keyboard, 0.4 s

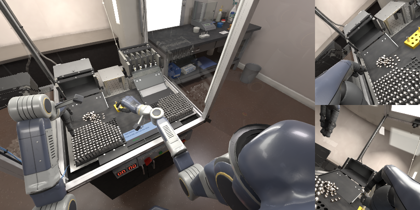R -209 555 506, -69 64 33, -52 -76 39, 0, tips 15 37 124, 16 57 126, 7 44 68, -10 41 60, -22 41 55. L -365 469 344, 0 100 0, 48 0 -88, 96, tips 15 12 123, 21 -106 124, 4 -106 125, -13 -107 122, -28 -104 102. Camera 659, 0 73 69, 100 0 0

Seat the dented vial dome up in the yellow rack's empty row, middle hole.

R> d7 r6 w18 k8 e11 j9
